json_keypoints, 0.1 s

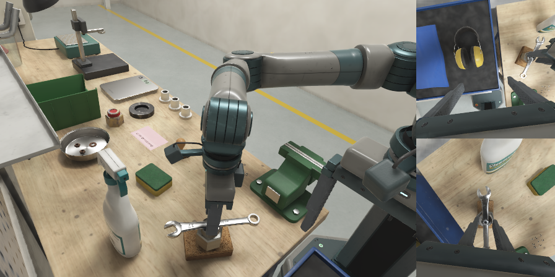R 672 -300 106, 0 0 -100, -64 -77 0, 40. L 631 -63 253, 0 0 -100, 0 -100 0, 128. Camera 937 -60 597, -55 -58 -61, -76 64 8
{"right": {"points": [672.3, -299.9, 225.7, 691.6, -276.6, 105.7, 652.9, -322.9, 105.7]}, "left": {"points": [631.6, -63.6, 372.7, 631.4, -137.3, 252.6, 631.2, 10.7, 252.9]}}

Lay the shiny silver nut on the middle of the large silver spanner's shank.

{"right": {"points": [670.5, -298.9, 245.6, 689.8, -275.7, 125.6, 651.2, -322.0, 125.6]}, "left": {"points": [631.4, -63.5, 372.9, 631.3, -137.4, 252.9, 631.1, 10.6, 253.0]}}
